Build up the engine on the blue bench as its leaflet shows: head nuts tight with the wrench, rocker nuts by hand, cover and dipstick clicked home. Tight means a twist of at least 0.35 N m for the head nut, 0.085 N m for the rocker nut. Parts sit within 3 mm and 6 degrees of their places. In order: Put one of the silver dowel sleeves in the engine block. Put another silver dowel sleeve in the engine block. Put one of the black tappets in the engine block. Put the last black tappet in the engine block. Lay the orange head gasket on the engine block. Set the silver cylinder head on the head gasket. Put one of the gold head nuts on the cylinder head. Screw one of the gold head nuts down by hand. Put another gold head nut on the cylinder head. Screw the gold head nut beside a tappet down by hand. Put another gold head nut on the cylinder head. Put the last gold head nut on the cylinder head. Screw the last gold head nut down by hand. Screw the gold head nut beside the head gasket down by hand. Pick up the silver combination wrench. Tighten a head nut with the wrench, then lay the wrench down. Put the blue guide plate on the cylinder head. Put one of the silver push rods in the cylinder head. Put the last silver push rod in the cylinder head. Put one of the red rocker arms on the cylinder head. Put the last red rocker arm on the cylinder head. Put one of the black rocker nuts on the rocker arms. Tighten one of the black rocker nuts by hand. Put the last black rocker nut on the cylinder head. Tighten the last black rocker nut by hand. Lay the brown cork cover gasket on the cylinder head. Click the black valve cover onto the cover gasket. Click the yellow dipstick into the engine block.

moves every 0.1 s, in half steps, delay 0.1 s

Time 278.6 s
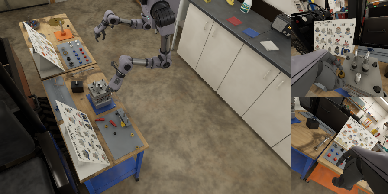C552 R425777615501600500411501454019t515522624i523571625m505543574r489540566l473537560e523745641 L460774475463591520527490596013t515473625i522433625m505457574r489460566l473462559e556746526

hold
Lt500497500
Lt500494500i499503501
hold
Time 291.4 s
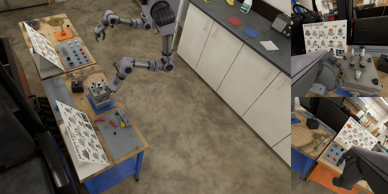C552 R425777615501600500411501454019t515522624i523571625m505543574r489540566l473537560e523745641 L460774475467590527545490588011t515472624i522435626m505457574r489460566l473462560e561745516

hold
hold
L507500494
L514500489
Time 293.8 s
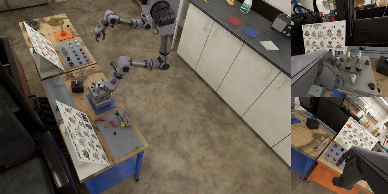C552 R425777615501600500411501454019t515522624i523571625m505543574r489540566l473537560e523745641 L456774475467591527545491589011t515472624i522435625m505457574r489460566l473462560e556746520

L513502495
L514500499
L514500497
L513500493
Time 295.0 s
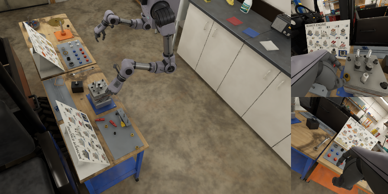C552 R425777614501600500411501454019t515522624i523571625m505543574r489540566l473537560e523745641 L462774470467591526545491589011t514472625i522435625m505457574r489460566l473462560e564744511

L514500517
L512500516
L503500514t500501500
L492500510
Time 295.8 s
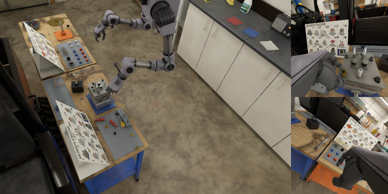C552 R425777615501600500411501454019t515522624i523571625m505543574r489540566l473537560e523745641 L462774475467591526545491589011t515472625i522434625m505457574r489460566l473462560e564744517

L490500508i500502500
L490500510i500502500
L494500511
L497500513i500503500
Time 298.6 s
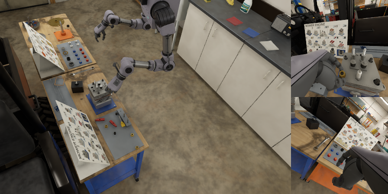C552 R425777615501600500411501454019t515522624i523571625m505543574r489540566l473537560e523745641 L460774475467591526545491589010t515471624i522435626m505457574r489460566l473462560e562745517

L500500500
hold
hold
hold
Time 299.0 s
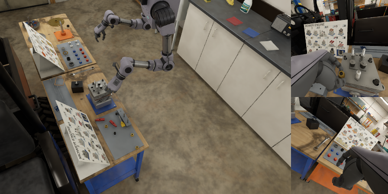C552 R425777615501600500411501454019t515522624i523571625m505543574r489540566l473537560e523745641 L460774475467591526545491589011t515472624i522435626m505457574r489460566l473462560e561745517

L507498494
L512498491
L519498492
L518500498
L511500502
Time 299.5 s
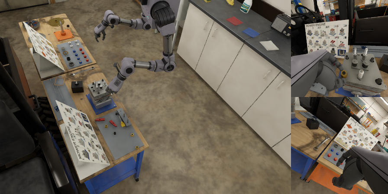C552 R425777615501600500411501454019t515522624i523571625m505543574r489540566l473537560e523745641 L462774473467591526545491589011t515472624i522435626m505457574r489460566l473462560e564744515

L505500503
L497500507
L494500509
L490500510
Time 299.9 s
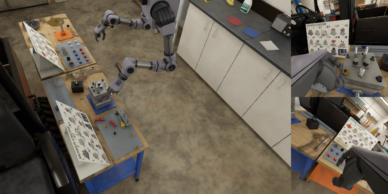C552 R425777615501600500411501454019t515522624i523571625m505543574r489540566l473537560e523745641 L464774474467591526545491589011t515472624i522435626m505457574r489460566l473462560e565744515

L489500506i500502499
Li500503499
hold
Li499504499
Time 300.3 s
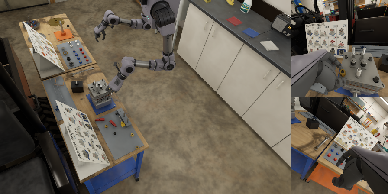C552 R425777615501600500411501454019t515522624i523571625m505543574r489540566l473537560e523745641 L462774475467591526545491589012t515472624i522433626m505457574r489460566l473462560e563745518

hold
L498500502
L497500503i499505499
L495500505
L495500505
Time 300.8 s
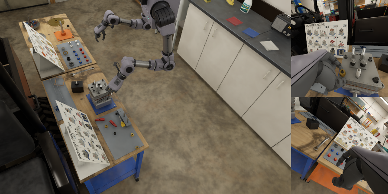C552 R425777614501600500411501454019t515522624i523571625m505543574r489540566l473537560e523745641 L462774475467591526545491589012t515472624i522434626m505457574r489460566l473462560e562745518

L495502505i499505499
L497502505i499506499
hold
hold
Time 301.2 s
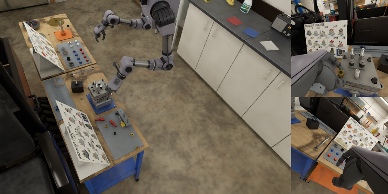C552 R425777614501600500411501454019t515522624i523571625m505543574r489540566l473537560e523745641 L461774476467591526545491589011t515472624i522435626m505457574r489460566l473462560e561745519

hold
hold
L499500506i499506498
L498500509
L498500511
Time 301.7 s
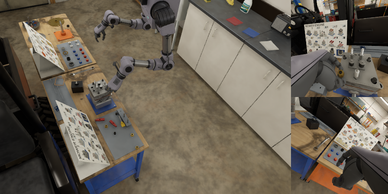C552 R425777614501600500411501454019t515522624i523571625m505543574r489540566l473537560e523745641 L460774476467591526545491589011t515472624i522435626m505457574r489460566l473462560e561745520

L498500511
L500500508
L502502508
hold
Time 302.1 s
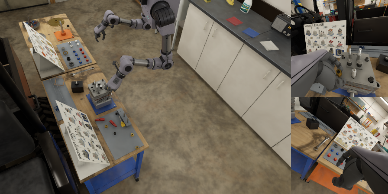C552 R425777615501600500411501454019t515522624i523571625m505543574r489540566l473537560e523745641 L460774478467591526545491589011t515472624i522435625m505457574r489460566l473462560e559745522

hold
L502500502
hold
hold
L497500505
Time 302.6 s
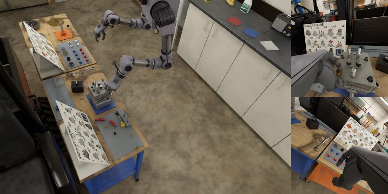C552 R425777615501600500411501454019t515522624i523571625m505543574r489540566l473537560e523745641 L460774478467591526545491589011t515472624i522436625m505457574r489460566l473462560e559745523

L489500504
L487500499
L489500488i500501500
L490500484i500496501
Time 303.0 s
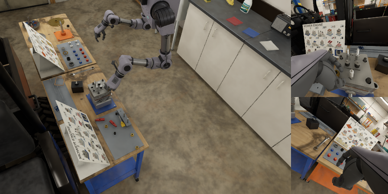C552 R425777615501600500411501454019t515522624i523571625m505543574r489540566l473537560e523745641 L458774478467591526545491589008t515472624i522440624m505457574r489460566l473462560e557746523

L490500484i500495501
L497500484
L505500487
L510500492
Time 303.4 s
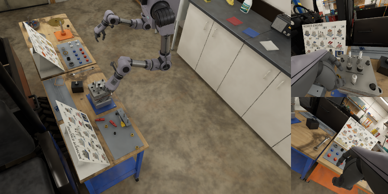C552 R425777615501600500411501454019t515522624i523571625m505543574r489540566l473537560e523745641 L457774475467591526545491589011t515472624i522436625m505457574r489460566l473462560e556746519

L509500496
L509500496t500499500
L509500494
L509500494t500498500
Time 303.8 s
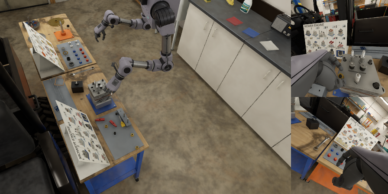C552 R425777615501600500411501454019t515522624i523571625m505543574r489540566l473537560e523745641 L459774474467591526545491589012t515473624i522436625m505457574r489460566l473462560e559745517

L507500492
L505498495t500497500
hold
Lt499495499
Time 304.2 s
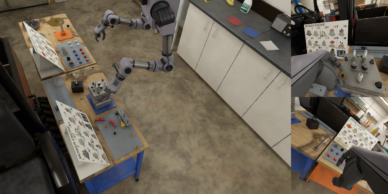C552 R425777615501600500411501454019t515522624i523571625m505543574r489540566l473537560e523745641 L460774473467591526545491589013t515474625i522436625m505457574r489460566l473462560e561745515

L500500498
Lt499495499
L501500494
L502502489t500495499
L508502488t500494498
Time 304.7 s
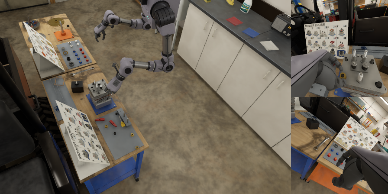C552 R425777615501600500411501454019t515522624i523571625m505543574r489540566l473537560e523745641 L460774473467591526545491589012t515474625i522436625m505457574r489460566l473462560e561745514

L515500493t500493498
L519500504
L518500517t500495499
L509500521t500501500
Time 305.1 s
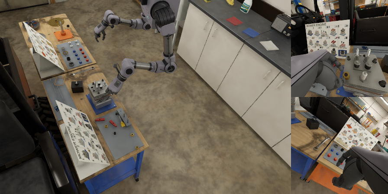C552 R425777614501600500411501454019t515522624i523571625m505543574r489540566l473537560e523745641 L463774472467591526545491589007t515469623i522436625m505457574r489460566l473462560e565744512

L497500517t500503501
L490502508t500504501
L485502507i500501500
L486502509
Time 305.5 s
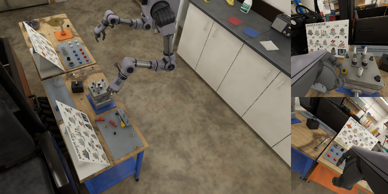C552 R426777614501600500411501454019t515522624i523571625m505543574r489540566l473537560e523745641 L463774475467591526545491589010t515470624i522434625m505457574r489460566l473462560e564744517

L486500511
L490500512i500504500
L493500514
L490500512i500504500
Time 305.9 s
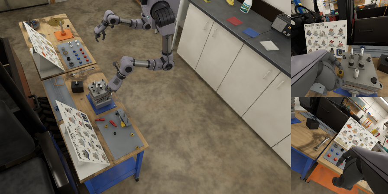C552 R425777615501600500411501454019t515522624i523571625m505543574r489540566l473537560e523745641 L460774476467591526545491589011t515471624i522433626m505457574r489460566l473462560e561745520

L487500507i500504499
L482500494
L482500481i500499500
L491500477
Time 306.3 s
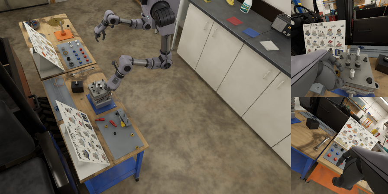C552 R425777615501600500411501454019t515522624i523571625m505543574r489540566l473537560e523745641 L458774478467591526545491589009t515472624i522438625m505457574r489460566l473462560e557746522

L502500481i500498500
L510500490i500499500
L513500493
L513500493
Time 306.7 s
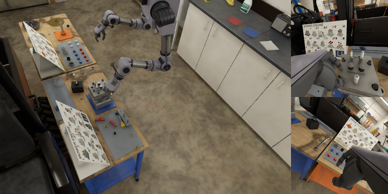C552 R425777615501600500411501454019t515522624i523571625m505543574r489540566l473537560e523745641 L457774474467591527545490589012t515473625i522436625m505457574r489460566l473462560e558746517

L512500491t500498500
L510500490
L507500486t500496499
L510500488
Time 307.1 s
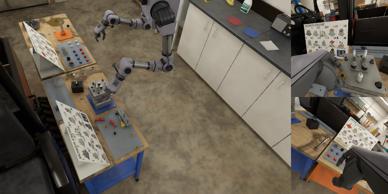C552 R425777615501600500411501454019t515522624i523571625m505543574r489540566l473537560e523745641 L460774473467591526545491589013t515475625i522436626m505457574r489460566l473462560e561745515

L515498493t499494499
L519498504t500493499
L518500517
L509502523t500501500
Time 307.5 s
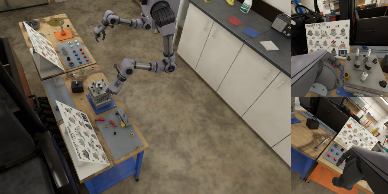C552 R425777614501600500411501454019t515522624i523571625m505543574r489540566l473537560e523745641 L463774471467591526545491589009t515470624i522436626m505457574r489460566l473462560e565744512

L498502519
L488500511
L485500507
L484502510
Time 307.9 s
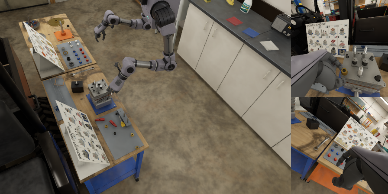C552 R426777614501600500411501454019t515522624i523571625m505543574r489540566l473537560e523745641 L463774475467591526545491589011t515471624i522434626m505457574r489460566l473462560e564744517

L486500511
L488500513i500504499
L493502514
L492502510i500504499
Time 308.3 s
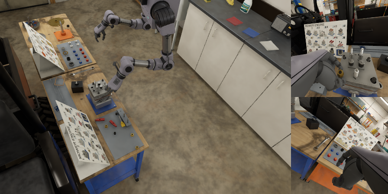C552 R425777615501600500411501454019t515522624i523571625m505543574r489540566l473537560e523745641 L460774477467591526545491589011t515471624i522434626m505457574r489460566l473462560e560745520

L487500505
L482498494
L482498481i500499500
L491500477
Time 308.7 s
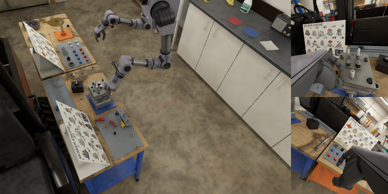C552 R425777615501600500411501454019t515522624i523571625m505543574r489540566l473537560e523745641 L458774478467591526545491589009t515471624i522437625m505457574r489460566l473462560e557746522

L503500483
L510502490
L513502493
L513500493
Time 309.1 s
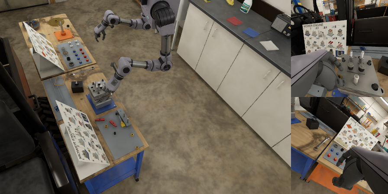C552 R425777615501600500411501454019t515522624i523571625m505543574r489540566l473537560e523745641 L457774474467591527545490589011t515473624i522436625m505457574r489460566l473462560e558746517

L512498491
L510500490
L508500488t500497500
L510500488t500495499
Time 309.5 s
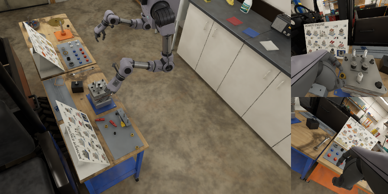C552 R425777615501600500411501454019t515522624i523571625m505543574r489540566l473537560e523745641 L460774473467591526545491589013t515475625i522436625m505457574r489460566l473462560e561745515

L515498493
L519498504t500493499
L518500517
L509502521t500501500
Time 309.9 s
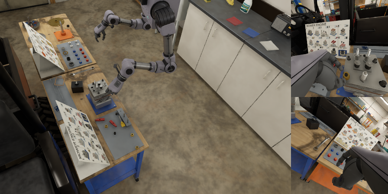C552 R425777614501600500411501454019t515522624i523571625m505543574r489540566l473537560e523745641 L463774472467591526545491589009t515471624i522436625m505457574r489460566l473462560e565744512

L497502517
L490500510
L485500507
L484500510
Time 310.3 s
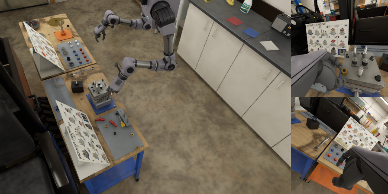C552 R426777614501600500411501454019t515522624i523571625m505543574r489540566l473537560e523745641 L463774475467591526545491589011t515471624i522434625m505457574r489460566l473462560e564744517

L486500511
L488500513i500503500
L493502514i500504500
L490502512i500505499
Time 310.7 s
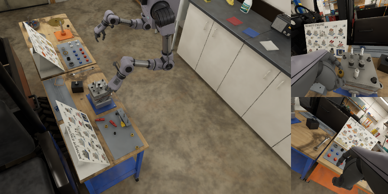C552 R425777615501600500411501454019t515522624i523571625m505543574r489540566l473537560e523745641 L460774476467591526545491589011t515471624i522433626m505457574r489460566l473462560e561745520

L487500505
L482500494
L484500483i500499500
L493500479
